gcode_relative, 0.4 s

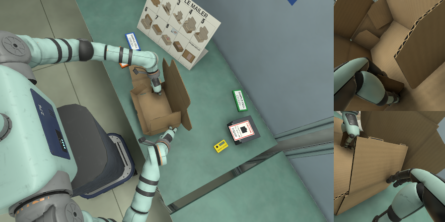R 403 -109 91, 1 21 -98, 95 30 8, 81, tips 13 -11 103, 24 82 105, 3 90 105. L 481 133 13, 10 1 -100, 1 100 1, 1, tips 7 -23 105, 17 -35 103, 4 -39 103. Base. Camera 231 -233 971, 25 24 -94, 89 -44 12

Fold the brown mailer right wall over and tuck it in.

T1 G91 G1 X-19.6 Y-7.2 Z-3.7 A8.3 B-2.7 C-7.9 S80.6
T1 M100 (index) -4.7 -2.2 1.2
T2 G91 G1 X0.3 Y0.4 Z-0.2 A0.0 B0.0 C0.0 S0.0
